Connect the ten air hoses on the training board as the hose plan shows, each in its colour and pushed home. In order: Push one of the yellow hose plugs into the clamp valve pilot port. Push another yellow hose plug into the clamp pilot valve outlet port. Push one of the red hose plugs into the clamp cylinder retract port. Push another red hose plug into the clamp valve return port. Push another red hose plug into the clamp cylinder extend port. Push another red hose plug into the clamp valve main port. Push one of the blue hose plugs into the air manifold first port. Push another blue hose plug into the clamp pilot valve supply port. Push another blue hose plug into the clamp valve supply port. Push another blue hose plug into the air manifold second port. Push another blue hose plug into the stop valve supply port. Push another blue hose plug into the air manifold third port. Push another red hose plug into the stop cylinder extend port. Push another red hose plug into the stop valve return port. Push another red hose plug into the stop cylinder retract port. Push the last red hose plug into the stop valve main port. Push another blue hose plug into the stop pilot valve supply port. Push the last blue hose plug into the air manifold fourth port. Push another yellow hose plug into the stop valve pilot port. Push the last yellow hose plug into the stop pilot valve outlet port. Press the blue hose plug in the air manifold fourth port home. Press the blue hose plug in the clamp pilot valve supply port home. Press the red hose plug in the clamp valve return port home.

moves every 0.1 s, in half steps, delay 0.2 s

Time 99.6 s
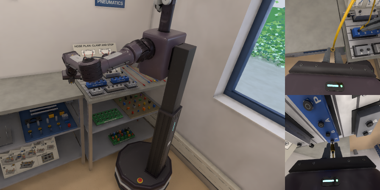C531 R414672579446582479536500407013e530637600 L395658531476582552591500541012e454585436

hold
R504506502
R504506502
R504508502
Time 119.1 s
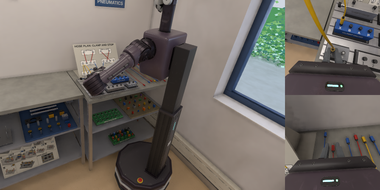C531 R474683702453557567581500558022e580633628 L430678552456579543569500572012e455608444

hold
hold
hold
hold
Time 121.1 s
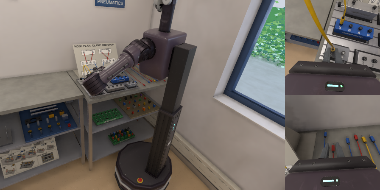C531 R474683703453557567581500558022e580633628 L430678552457579543570499572012e455607444

L506490495
L510478491
L518464484
L528452477
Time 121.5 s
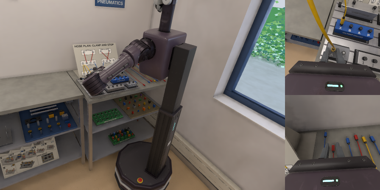C531 R474683702453557567581500558022e580633628 L430677552457579543570499572021e455607443

L540452488499506499500
L549462506497516494500
L556476525496526490500
L562488541496530487518
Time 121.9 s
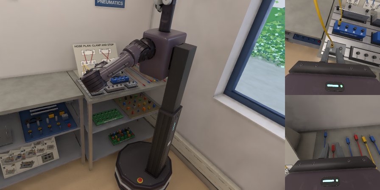C531 R474683702453557567581500558022e580633628 L436668548458580543571499571021e455601440

L567498552498532486500
L572502558499534487500
L576502566502534493500
L579498574506530500500
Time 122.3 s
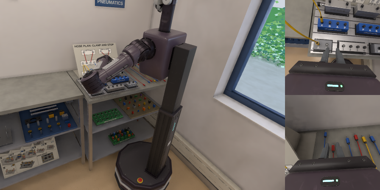C531 R474683702453558567581499558022e580633628 L448664557475584549584494554025e452608448

L574492578510522507500e498550569
L567488579512516516500
R500500500 L553490584513510523500
R499504501 L541492590512504525500
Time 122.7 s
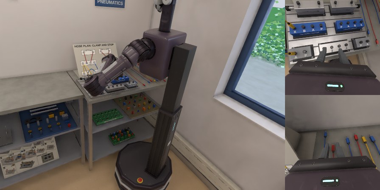C531 R474683702453557567581500558022e580633628 L465664573487582556594492534039e451620462

R499508501 L536494592508504520500
R499512501 L533494595501510513500
R497514503 L534494596494518505500e536542613
R496514504 L536496595490522495500
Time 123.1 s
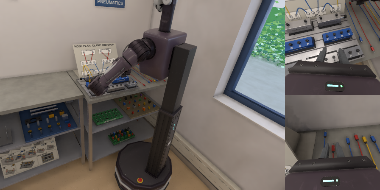C531 R473684703453557567581500558022e579633628 L475663593478574563596505528039e453628479

R497512503 L535498582489522491500e555526607
R497510500 L530500562491520490500
R497510500 L521500541492516491500
R497508500 L515500525493512493500
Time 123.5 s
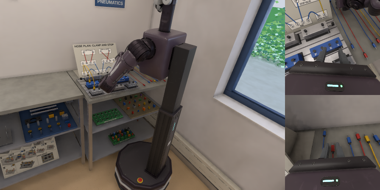C531 R472688704453557567581500558022e577633628 L483662614488579561599506512039e463636503

L509498513497508494500
hold
hold
hold
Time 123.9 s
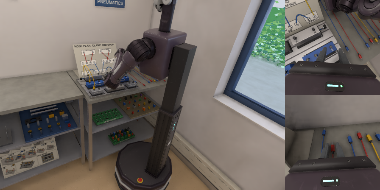C531 R472690705453558567581500558022e575634628 L486663621498582557600500502039e468636513

L500498497
hold
R500498497
R502500496
R502502496
hold
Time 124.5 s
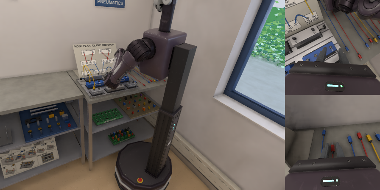C531 R472690705453557567581500558022e575634628 L486663621499582557600500502039e468636513

R500500497
R500502497
R500502497
R500502497
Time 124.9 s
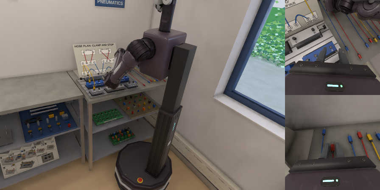C531 R472691705453557567581500558022e575634628 L486662621499582557600500502039e468636513

R502502496
R502504496
hold
R500498497
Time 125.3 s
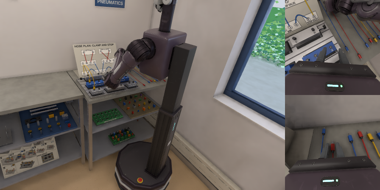C531 R472692705453557567581500558022e575634628 L486662621499582557600500502039e468636513

hold
hold
hold
hold
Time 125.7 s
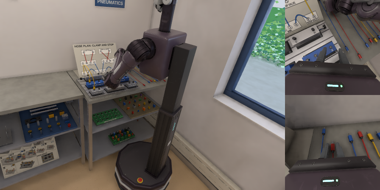C531 R472692705453557567581499558022e575634628 L486663621499582557600500502039e468636513

hold
R503498497500500500495
R502496496
hold
R501496499500500500505
R501496499
hold
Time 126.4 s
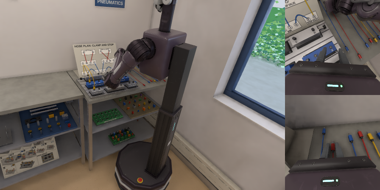C531 R472692704453558567581500558017e575634628 L486663621499582557600500502039e468636513

R500498497501500499483
hold
hold
hold
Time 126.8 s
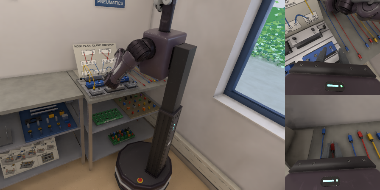C531 R472691705453558567581499558013e575634628 L486662621499582557600500502039e468636513

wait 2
R500478497
R499458499500500503500
R501444501
R504438499
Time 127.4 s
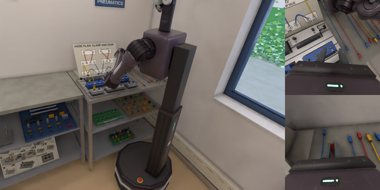C531 R472689705453557567581499558013e575634628 L486663621499582557600500502039e468636513

R504430499495500507500
R502426496492498515500e517498498
R503418494491498519500
R506414492488498522500
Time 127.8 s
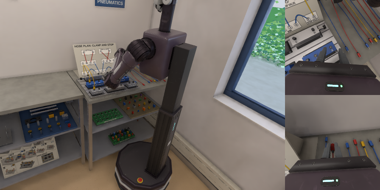C531 R472675705450557566581504558013e580631630 L486662621499582557600500502039e468636513

R510410493485500525500
R510408493485498528500e512504492
R510410493485498528500
R506412492485498528500
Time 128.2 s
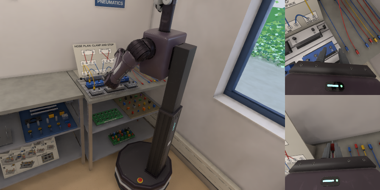C531 R474656704440553560578524557013e585631629 L486663621499582557600500502039e468636513

R503416489483498529500
R503420489485498530500e489508491
R505428490486498529500
R502434490486498526500
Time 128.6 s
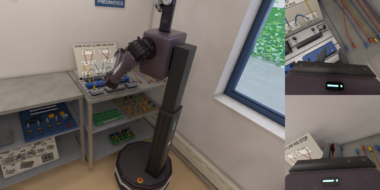C531 R475637702428545553570547554013e586632628 L486662621499582557600500502039e468636513

R503440492486498523500
R503444492488498522500
R503446492489496524500e485508498
R505448490488496525500
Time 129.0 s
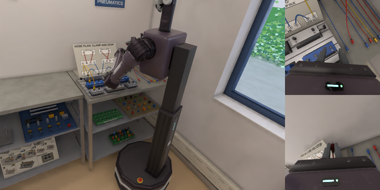C531 R476623701419535548558566549013e585633626 L486663621499582557600500502039e468636513

R506448489486496523500
R507448490486496523500
R506450492489496524500
R505454493489496524500
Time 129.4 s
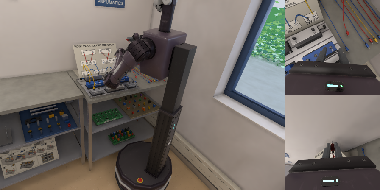C531 R477612699413524542543579543013e582634626 L486662621499582557600500502039e468636513

R503456494488498522500
R503460494489498521500
R503464494491496519500e479506495
R502470493491496519500
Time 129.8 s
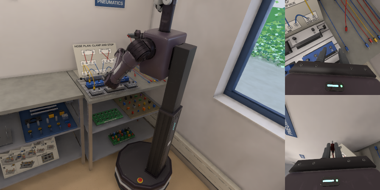C531 R478602699409512539527589536013e580635625 L486662621499582557600500502039e468636513

R502478493491498517500
R503482494492498515500
R503488494
hold
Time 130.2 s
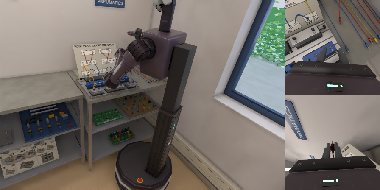C531 R478596698407502536514594530013e576637623 L486663621499582557600500502039e468636513

R502498496500500500500
hold
hold
hold
